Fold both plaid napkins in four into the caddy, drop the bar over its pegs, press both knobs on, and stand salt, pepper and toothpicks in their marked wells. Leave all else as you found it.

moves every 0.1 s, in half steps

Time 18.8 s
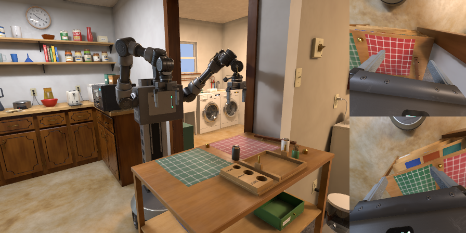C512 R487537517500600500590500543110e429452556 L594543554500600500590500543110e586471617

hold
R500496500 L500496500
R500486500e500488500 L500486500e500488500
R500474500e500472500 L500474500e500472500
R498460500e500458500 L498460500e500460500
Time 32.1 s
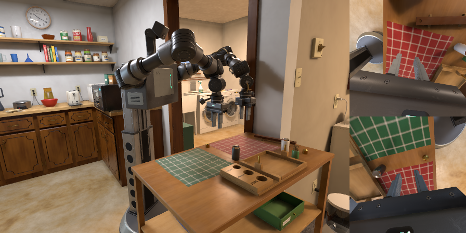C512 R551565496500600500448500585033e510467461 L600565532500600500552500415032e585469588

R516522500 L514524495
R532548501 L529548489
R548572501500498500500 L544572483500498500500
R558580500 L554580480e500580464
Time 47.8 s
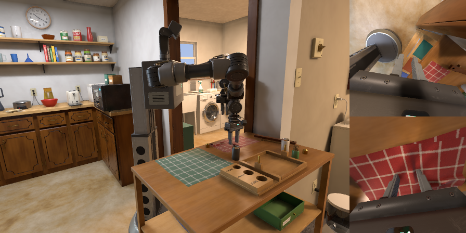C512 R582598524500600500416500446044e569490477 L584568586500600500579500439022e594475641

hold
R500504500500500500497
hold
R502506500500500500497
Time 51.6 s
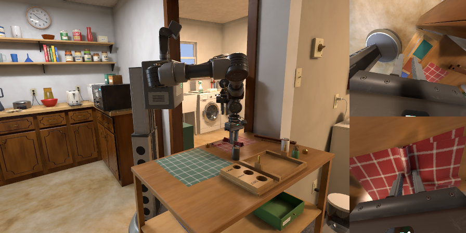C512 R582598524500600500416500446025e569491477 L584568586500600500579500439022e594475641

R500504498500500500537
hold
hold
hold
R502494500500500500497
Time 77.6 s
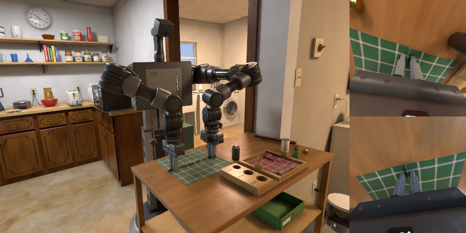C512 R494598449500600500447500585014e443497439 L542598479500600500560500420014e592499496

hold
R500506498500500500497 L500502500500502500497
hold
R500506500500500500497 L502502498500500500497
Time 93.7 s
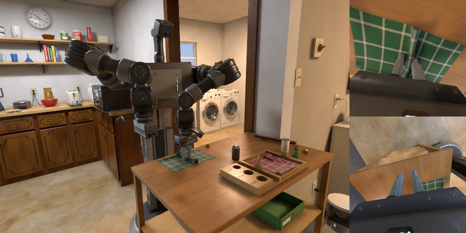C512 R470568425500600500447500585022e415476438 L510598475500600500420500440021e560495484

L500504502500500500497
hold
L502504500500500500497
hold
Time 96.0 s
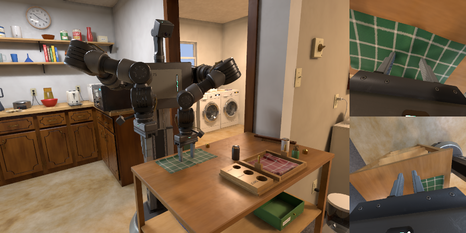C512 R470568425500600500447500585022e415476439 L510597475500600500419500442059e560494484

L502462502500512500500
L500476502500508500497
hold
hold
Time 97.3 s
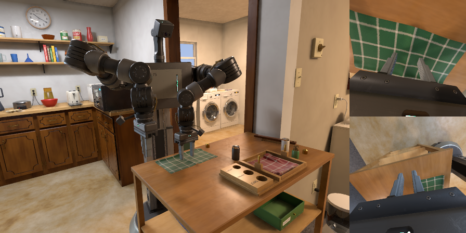C512 R470568425500600500447500585022e415476439 L511596475500600500419500442053e561494484

L500516500
L500506500
hold
L500504500500500500497
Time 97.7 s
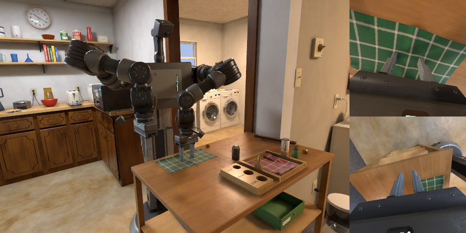C512 R470568425500600500447500585022e415476438 L511598475500600500419500441053e561495484

hold
L500504502500500500497
hold
L500504500500500500497
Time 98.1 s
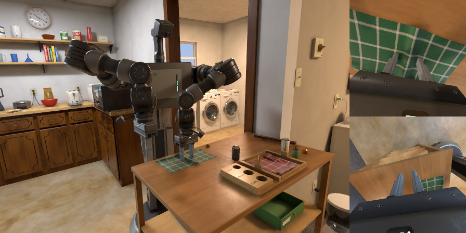C512 R470568425500600500447500585022e415476438 L510598475500600500419500441047e561495484

hold
L500504500500500500497
hold
L500504500500500500497
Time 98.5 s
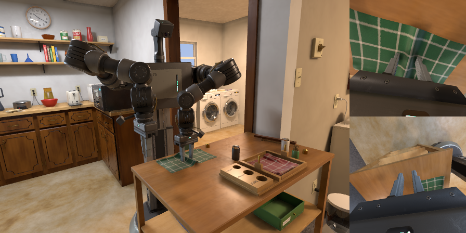C512 R470568425500600500447500585022e415476438 L510598475500600500419500441042e561495484

hold
L500504500500500500497
hold
L502504502500500500497
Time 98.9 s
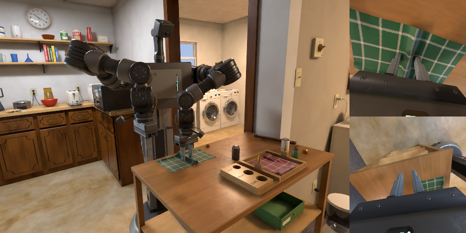C512 R470568425500600500447500585022e415476438 L510598475500600500419500441036e561495484

hold
L500504500500500500497
hold
L500504500500500500497
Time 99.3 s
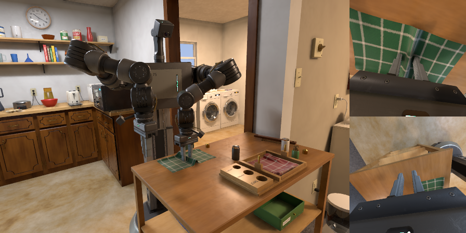C512 R470568425500600500447500585022e415476438 L510598475500600500419500441030e561495484

hold
L500504500500500500497
hold
L502504500500500500497
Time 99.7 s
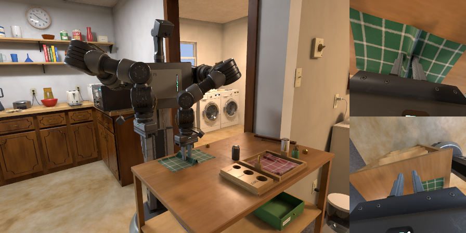C512 R470568425500600500447500585022e415476438 L510598475500600500419500441025e561495484

hold
L502504500500500500497
hold
L500504500500500500497
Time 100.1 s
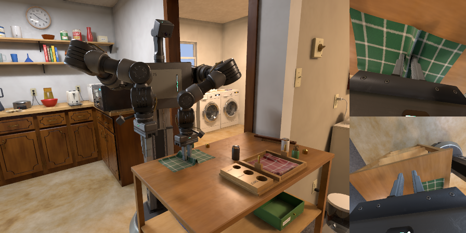C512 R470568425500600500447500585022e415476438 L510598475500600500419500441019e561495484

hold
L500504500500500500497
hold
L500504502500500500497
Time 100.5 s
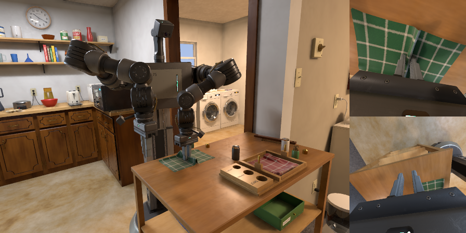C512 R470568425500600500447500585022e415476438 L510598475500600500419500441013e561495484

hold
L500504500502500500497
hold
hold
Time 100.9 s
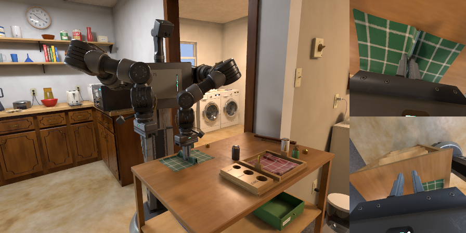C512 R470568425500600500447500585022e415476438 L510598475500600500420500441008e561495484

hold
L502504500500502500540
L502504500500502500540
L502504500500500500540
L500504500500500500540
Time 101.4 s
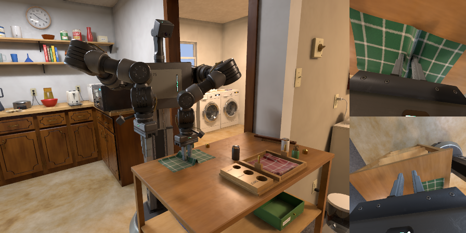C512 R470568425500600500447500585022e415476438 L511598475500600500419500441022e561495484

L500504502500500500533
hold
L500504500
hold
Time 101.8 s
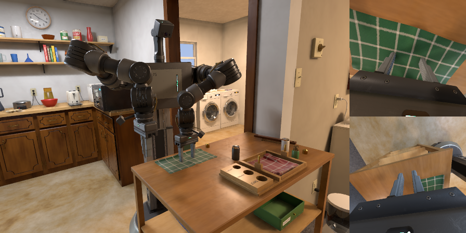C512 R470568425500600500447500585022e415476438 L511598475500600500419500441061e561495484

L498492500500502500497
L498472500500506500500
L500464500500508500500
L500474500500504500497
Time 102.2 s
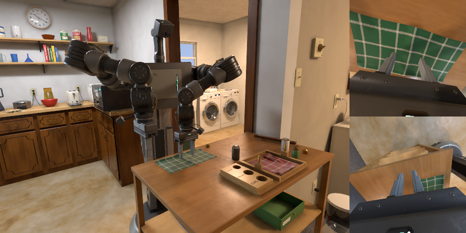C512 R470568425500600500447500585022e415476439 L510593475500600500417500444058e561492484

L500492502500502500497
L500500500500500500496
hold
hold
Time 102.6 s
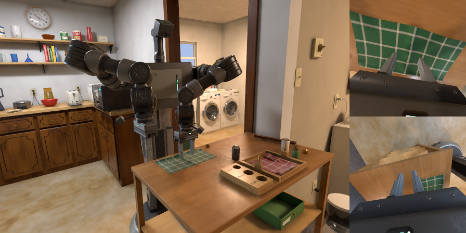C512 R470568425500600500447500585022e415476439 L510593475500600500417500444054e561491484

hold
hold
hold
L496514496500494500500
L493528493500490500500
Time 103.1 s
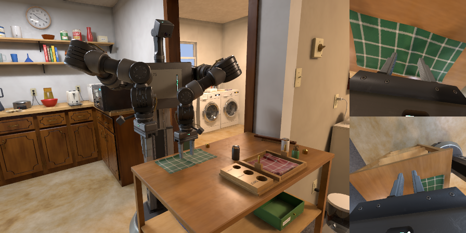C512 R470568425500600500447500585022e415476438 L510594475500600500418500442054e561492484

L493532495500492500500e485518496
L498522498e494512499
L500510500
hold
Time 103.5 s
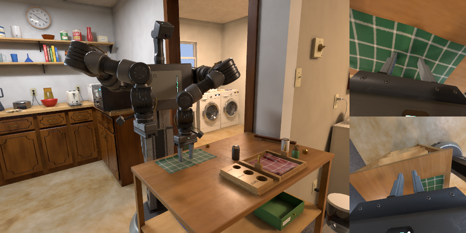C512 R470568425500600500447500585022e415477439 L509598474500600500420500440054e560495484

L500504500500500500497
hold
hold
L500504502500500500497
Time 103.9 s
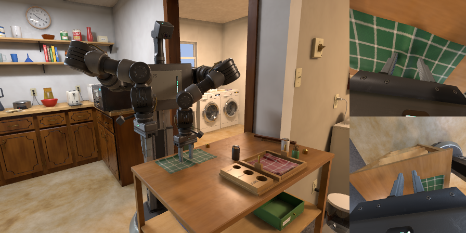C512 R470568425500600500447500585022e415477439 L509598474500600500420500440051e559495483

L500504502500500500497
hold
L500504500500500500497
hold
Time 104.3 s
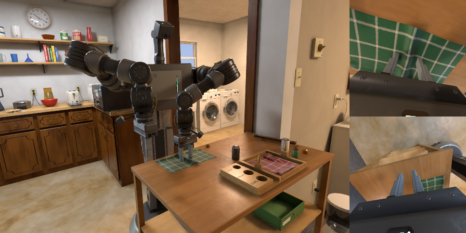C512 R470568425500600500447500585022e415477439 L509598474500600500420500440045e559495483

L500504500500500500497
hold
L500504502500500500497
hold
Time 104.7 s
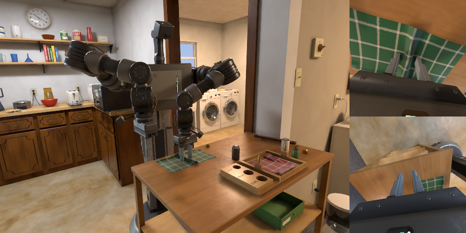C512 R470568425500600500447500585022e415477439 L509598474500600500420500440040e559495483

L500504502500500500497
hold
L500504500502500500497
hold
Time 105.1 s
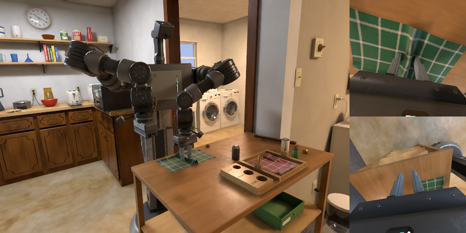C512 R470568425500600500447500585022e415477439 L509598474500600500420500440034e559495483

L500504500500500500497
hold
L502504502500500500497
hold
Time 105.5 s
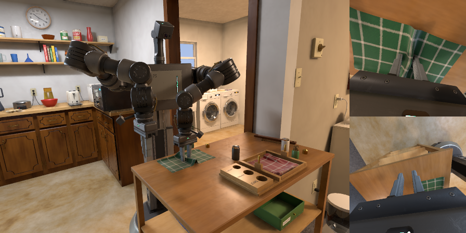C512 R470568425500600500447500585022e415477439 L509598474500600500420500440028e559495483

L502504502500500500497
hold
L500504500500500500497
hold
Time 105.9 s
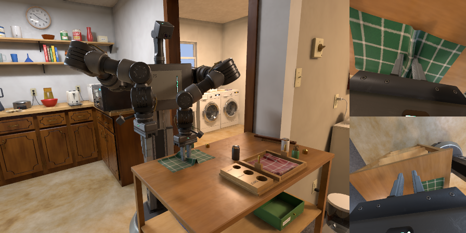C512 R470568425500600500447500585022e415477439 L509598474500600500420500440023e559495483

L500504500502500500497
hold
L500504502500500500497
hold
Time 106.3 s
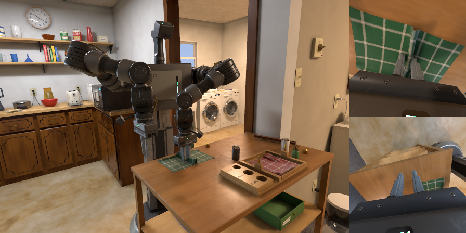C512 R470568425500600500447500585022e415477439 L509598474500600500420500440017e559495483

L502504502500500500497
hold
L500504500500500500497
hold
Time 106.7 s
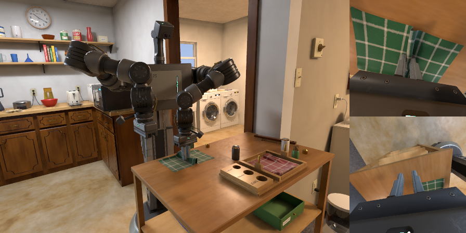C512 R470568425500600500447500585022e415477439 L509598474500600500420500440012e559495483

L500504500500500500497
hold
L500504502500500500497
hold
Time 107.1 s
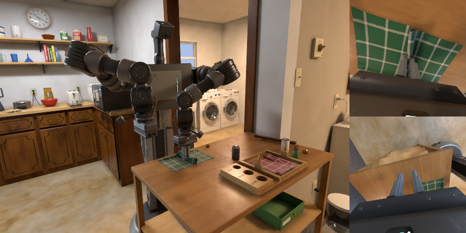C512 R470568425500600500447500585022e415477439 L509598474500600500420500440007e559495483

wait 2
L500504502502500500540
L500504502502500500540
L500504502500500500540
L500504500500500502540
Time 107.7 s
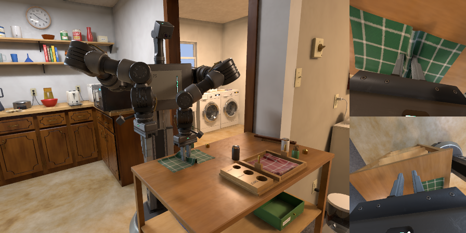C512 R470568425500600500447500585022e415477439 L509598474500600500420500440027e559495483

L500504500500500502535
hold
hold
L502504502
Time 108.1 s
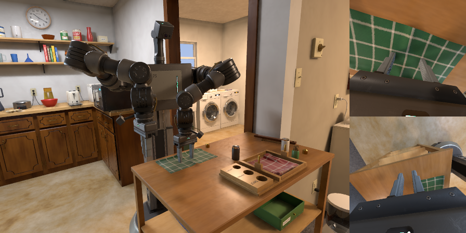C512 R470568425500600500447500585022e415477439 L509598474500600500420500440062e560495484

L504492504500504500497
L507472505500510500500
L506462503500512500500
hold
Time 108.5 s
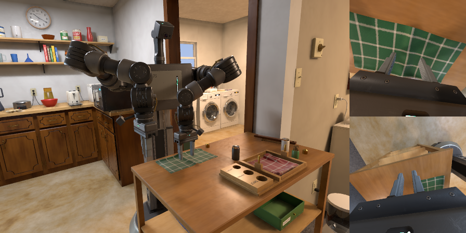C512 R470568425500600500447500585022e415477439 L510594474500600500417500444059e561491484

L500492502500502500497
hold
L500500500
hold
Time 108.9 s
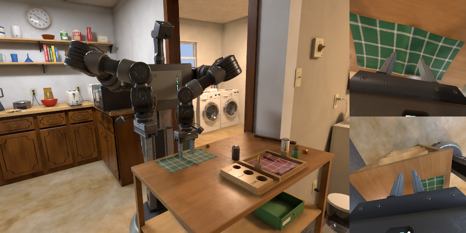C512 R470568425500600500447500585022e415477439 L510593475500600500416500445056e561491484

hold
hold
hold
L502516502500494500500
L505530506502490500500
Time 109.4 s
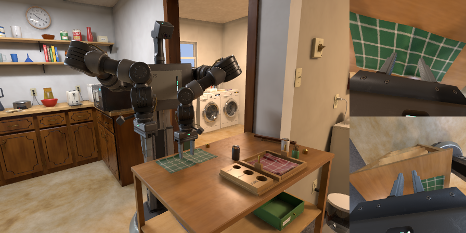C512 R470568425500600500447500585022e415477439 L510594475500600500418500443056e561491484

L505532506502490500500
L502522502
L500512500
L500506500500500498497
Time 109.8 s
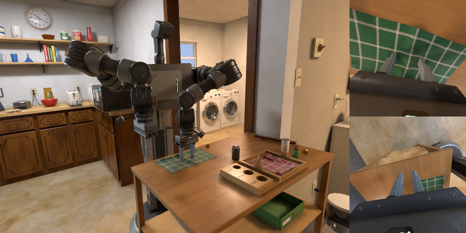C512 R470568425500600500447500585022e415477439 L511598475500600500420500440056e561495484

hold
hold
L500506502500500500497
hold
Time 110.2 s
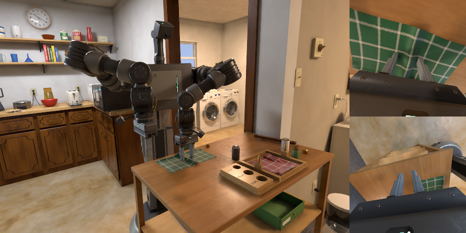C512 R470568425500600500447500585022e415477439 L511598475500600500420500440050e561495484

L500506502502500500497
hold
L500506502500500500497
hold
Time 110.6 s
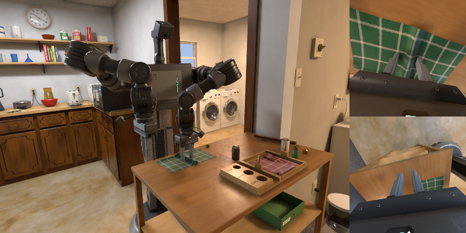C512 R470568425500600500447500585022e415477439 L511598475500600500420500440044e561495484

L502506502500500500497
hold
L500506500502500500497
hold
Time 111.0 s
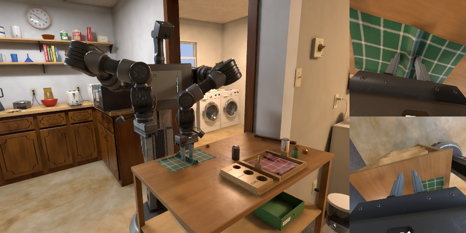C512 R470568425500600500447500585022e415477439 L511598475500600500420500440039e561495484

L500506500500502500497
hold
L502506502500500500497
hold
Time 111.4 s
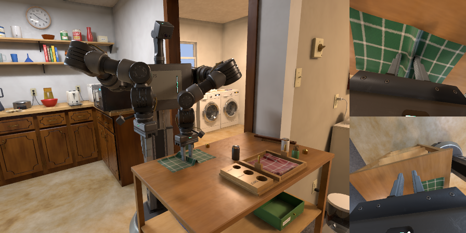C512 R470568425500600500447500585022e415477439 L511598475500600500420500441033e561495484

L500506502502500500497
hold
L500506500500500500497
hold
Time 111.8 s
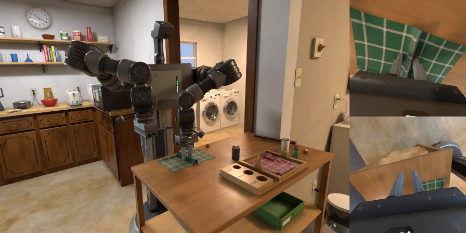C512 R470568425500600500447500585022e415477439 L511598475500600500420500441028e561495484

L500506502500500500497
hold
L500506502500500500497
hold
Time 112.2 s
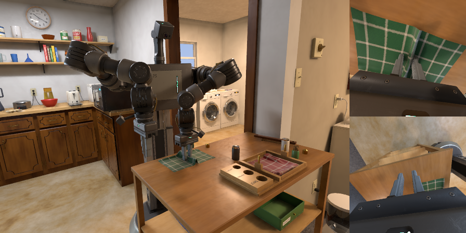C512 R470568425500600500447500585022e415477439 L511598475500600500420500440022e561495484

L500506500502500500497
hold
L500506500500500500497
hold
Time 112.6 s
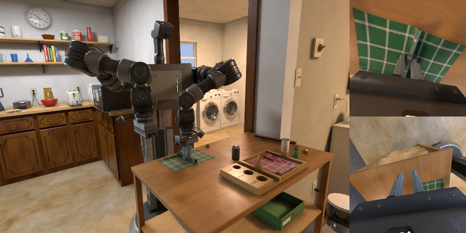C512 R470568425500600500447500585022e415477439 L511598475500600500420500440016e561495484

L502506502500500500497
hold
L500506502500500500497
hold
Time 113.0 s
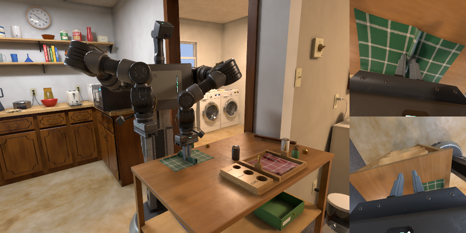C512 R470568425500600500447500585022e415477439 L511598475500600500420500440011e561495484

L500506500502500500497
hold
L500506502500500500497
hold
